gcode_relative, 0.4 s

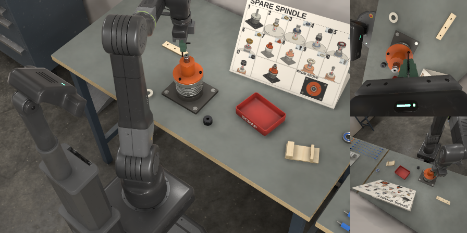R 490 162 202, -1 1 -100, 87 50 0, 4. Base. Camera -405 -671 1349, 43 45 -78, 64 -77 -9

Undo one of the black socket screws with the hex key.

G91 G1 X-3.9 Y0.1 Z0.3 A0.0 B-0.3 C-43.4 S0.2
